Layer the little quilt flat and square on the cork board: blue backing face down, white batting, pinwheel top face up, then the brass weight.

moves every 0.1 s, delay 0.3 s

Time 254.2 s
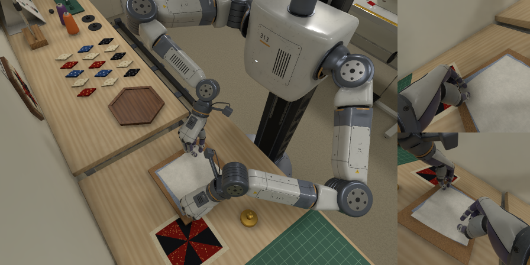C554 R507700371517597482427500432003t515534624i516559626m506544575r490540566l478540559e459620446 L499709327488597522587500549003t515466624i516440626m506456574r490460566l479461560e608677321

R525500488
R522500485
R519500482
R517501480
R516502477
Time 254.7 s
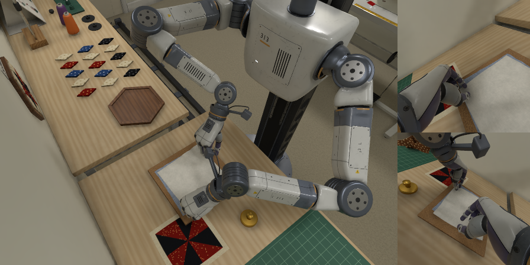C554 R520700366517597482427500432003t515534624i516559626m506544575r490540566l478540559e465622433 L499709327488597522587500549003t515466624i516440626m506456574r490460566l479461560e608677321

R516504476
R516505477
R515507479
R512508481
R509510485
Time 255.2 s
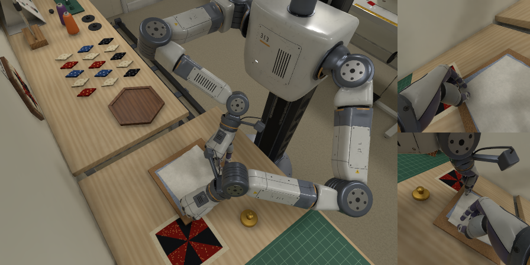C554 R529702354517597482427500432003t515534624i516559626m506544575r490540566l478540559e472625422 L499709327488597522587500549003t515466624i516440626m506456574r490460566l479461560e608677321

R506510489
R503510493
R501507496
R500504498
hold
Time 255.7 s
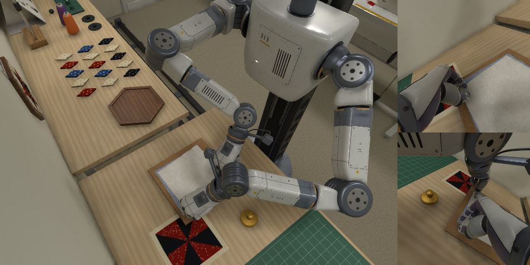C554 R532706349517597482427500432003t515534624i516559626m506544575r490540566l478540559e477629416 L499709327488597522587500549003t515466624i516440626m506456574r490460566l479461560e608677321

hold
R500500501500501500500
R501502500500505499500
R502504499501511499500
R502505499501514498500e509514492
R502506499501514498500e507521495
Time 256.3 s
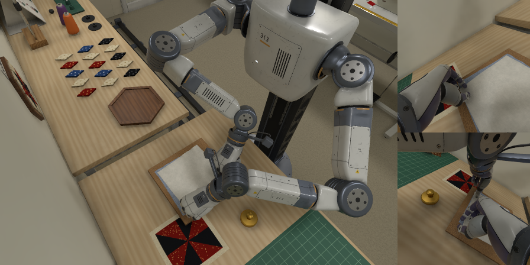C554 R532707348517597482426500433003t515534624i516559626m506544575r490540566l478540559e478630416 L499709327488597522587500549003t515466624i516440626m506456574r490460566l479461560e608677321

R501506500501509499500
R500505500
R499504500
R500504500500500500500
hold
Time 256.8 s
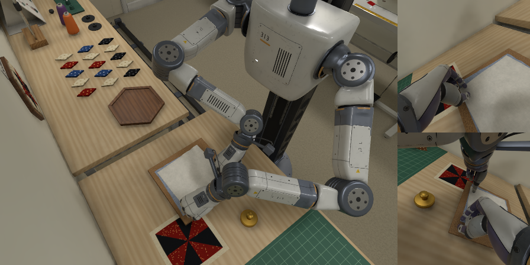C554 R533710348515597480415503447003t515534624i516559626m506544575r490540566l478540559e481637413 L499709327488597522587500549003t515466624i516440626m506456574r490460566l479461560e608676321

Ri499501500
Ri499502500 L499500499
L498500498
R501503501 L497500498
Ri499502501 L497500498
R501503502 L497500499
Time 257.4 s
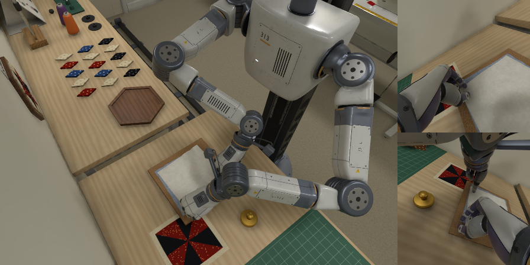C554 R533710348515597480415502447002t515534624i516559625m506544575r490540566l478540559e481637413 L499709327488597522587500549003t515466624i516440626m506456574r490460566l479461560e608676321

R502503502 L498500499
hold
Ri500501500
hold
L500500499
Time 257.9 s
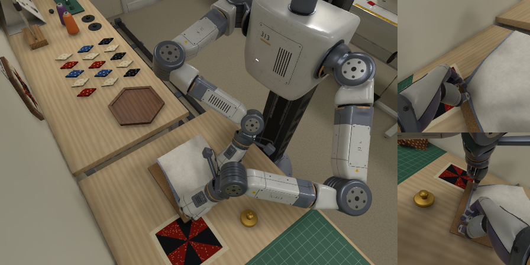C554 R533710348515597480415502447002t515534624i516559625m506544575r490540566l478540559e481637413 L498709327488597522587500549003t515466624i516441626m506456574r490460566l479461560e607676321

hold
hold
hold
Ri499503501
hold
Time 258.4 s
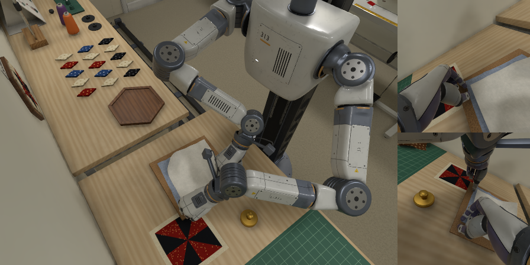C554 R533710348515597480415502447002t515534624i516559625m506544575r490540566l478540559e481637413 L498709327488597522587500549003t515466624i516441626m506456574r490460566l479461560e607676321

hold
R500499499 L500497500
R500494499 L500492500
R500488500500499500500i499503501 L500487500
R499484503500498500500i500500499 L501485501
R496483508500494500500i500499499 L504485501
R493484512499490501500 L507485501
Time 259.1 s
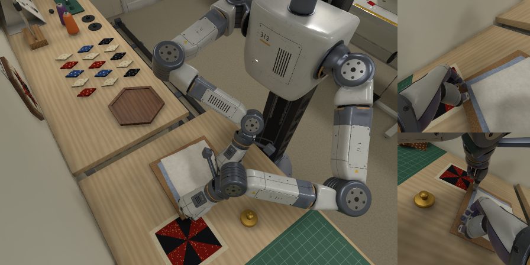C554 R533708348515597480415503447004t515534624i515561626m506544575r490540566l478540559e481635413 L498707327488597522587500549003t515466624i516441626m506456574r490460566l479461560e606676321

R489486517499488501500i500499500 L509487501
R488488519499489501500 L510488502
R487490519499492501500 L511490502
R487491517499495501500 L511491501
R487492516 L510493501
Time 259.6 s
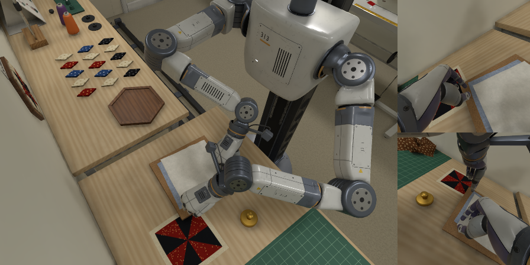C554 R530700354517597482424501435003t515534624i516559625m506544575r490540566l478540559e473628421 L501700327488597522587500549003t515466624i516441626m506456574r490460566l479461560e609673319

R487492516 L510493501
R487493516 L510494501
R487493517 L510494501
R487494517 L510494502
R487494517 L510494502
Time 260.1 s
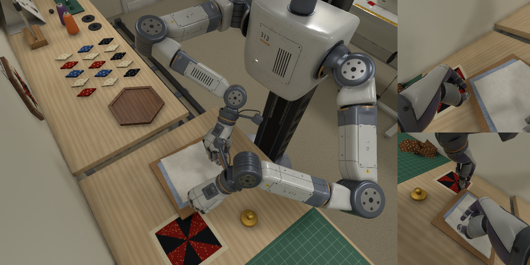C554 R523696362517597481427500432003t515534624i516559625m506544575r490540566l478540559e466624430 L506696328488597521587500549003t515466624i516441626m506456574r490460566l479461560e613671318

R486495517 L511494502
R485495516 L511495502
R484496517 L511496501e512493496
R485496517 L511497501
R485498515 L510497501
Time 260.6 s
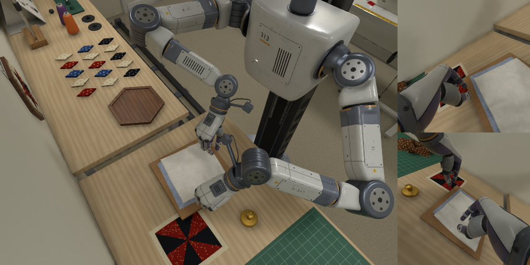C554 R516693372517597481427500432003t515534624i516559625m506544575r490540566l478540559e461622441 L512693329488597522587500549003t515466624i516441626m506456574r490460566l479461560e618670317

R487499512 L509497502
R490500509 L507499501
R493500507 L506500501
R495500503
hold
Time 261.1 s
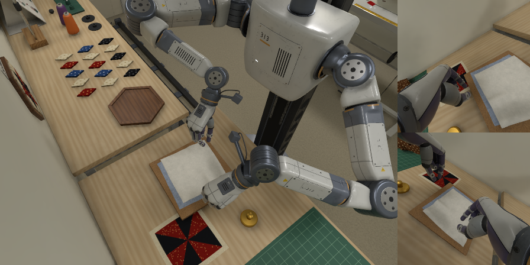C554 R510692378517597482427500432003t515534624i516559625m506544575r490540566l478540559e457620452 L516691329488597522587500549003t515466624i516441626m506456574r490460566l479461560e622668316

hold
R500500500
hold
R501500501 L501501502
R501501501 L503501505
R502502501 L507502509
R503503502 L509502513
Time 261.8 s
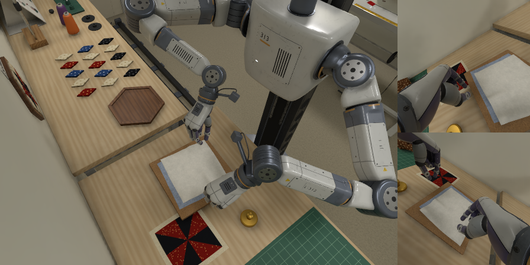C554 R509692378517597482427500432003t515534624i516559625m506544575r490540566l478540559e457620454 L517692330488597522587500549003t515466624i516441626m506456574r490460566l479461560e623667316

R504504502 L510503516
R504504503 L510504518
R504504503 L510505518
R504505504 L510505517
R505505504 L510505516
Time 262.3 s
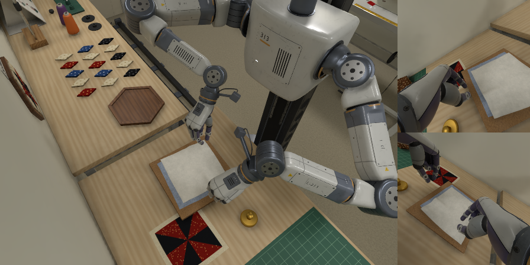C554 R510693379517597482427500432003t515534624i516559625m506544575r490540566l478540559e457622453 L520693335488597522587500549003t515466624i516441626m506456574r490460566l479461560e626668317

R505505504 L510505516
R505505503 L509505516
R505505503 L509505516
R506505504 L508506517
R507505505500499499500 L508506517501500500500
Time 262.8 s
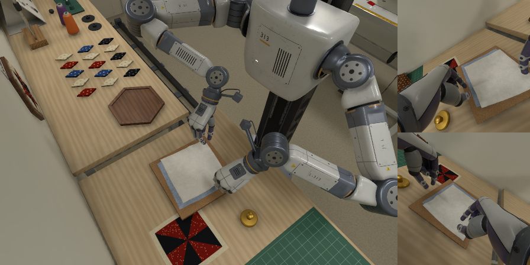C554 R512696381517597481427500432003t515534624i516559625m506544575r490540566l478540559e457624451 L526695344488597522587500549003t515466624i516441626m506456574r490460566l479461560e629670319

R507506506500500498500 L509507518502500500500
R507506507500500496500 L509506519504500499500
R507506508500500494500 L509506520506500498500
R508507508500500493500 L508506521507500498500
R508507508499500493500 L508507520507500499500
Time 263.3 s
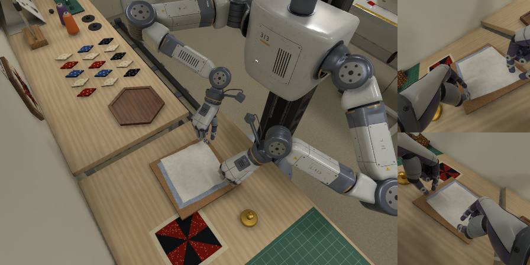C554 R515698383518597482427501432003t515534624i516559625m506544575r490540566l478540559e457627451 L529698352488597523587499549003t515466624i516441626m506456574r490460566l479461560e631673320

R507508507499500494500 L506508517506500499500
R505509505500500495500 L505510512505500499500
R503511503500500497500 L503512507
R501513501500501498500 L502513503502500499500
R500514500 L501515500
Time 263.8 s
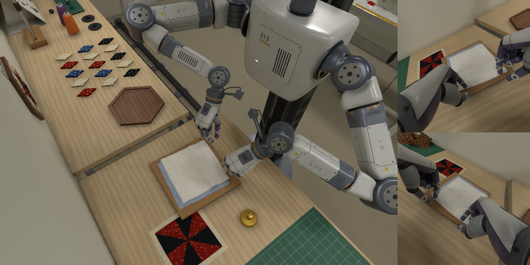C554 R520702387529594481428508431003t515534624i516559625m506544575r490540566l478540559e456631455 L533701362490594533587492549003t515466624i516441626m506456574r490460566l479461560e633675323

R500514500 L500514499
R500511500 L499512500
R500507500 L499507500
hold
hold
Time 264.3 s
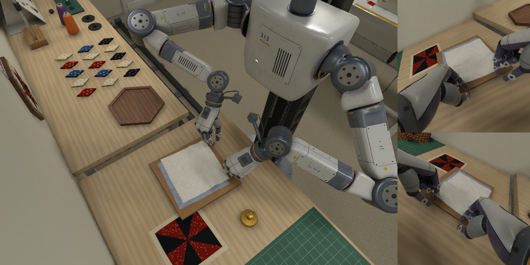C554 R520708388531593481427510432003t515534624i516559625m506544575r490540566l478540559e456637456 L534708363491593536587489549003t515466624i516441626m506456574r490460566l479461560e635677325

hold
R499500499 L499500500
R498500498 L498500499
R497500498
R497499498 L497500499
R498500498 L497500499
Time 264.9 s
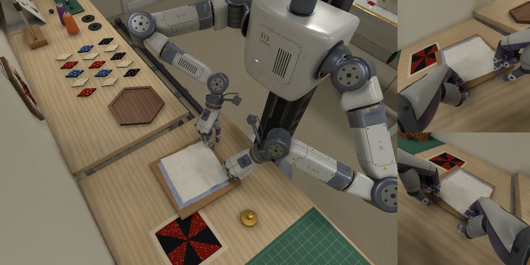C554 R520709387531593481427510432003t515534624i516559625m506544575r490540566l478540559e456637456 L534709363491593536587490549003t515466624i516441626m506456574r490460566l479461560e635678325

R498500498 L497500498
L497500498
R498500499 L497499498
R497500499 L497500498
R497500499 L498500498
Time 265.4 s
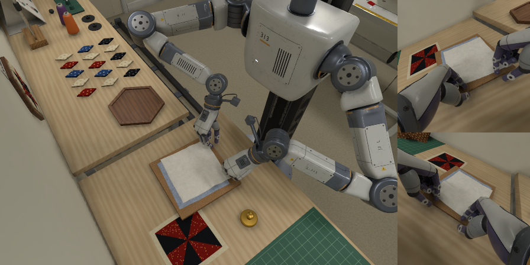C554 R519709386531593481427510432003t515534624i516559625m506544575r490540566l478540559e456637456 L532709362491593536587490549003t515466624i516441626m506456574r490460566l479461560e634678325

hold
hold
hold
R499500499
R498501499
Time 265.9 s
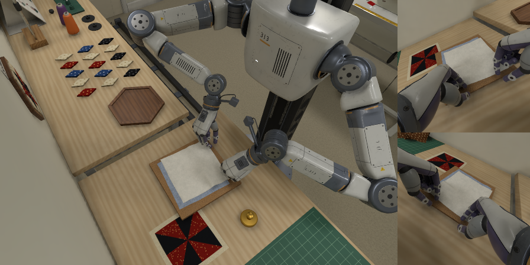C554 R518709386531593481427510432003t515534624i516559625m506544575r490540566l478540559e456636457 L531709361491593536587490549003t515466624i516441626m506456574r490460566l479461560e633678325

R498502498
R498502499 L499500500
R498501499 L498500499
R498501499
R498501498i500502501 L498500498
R498500498 L498500498
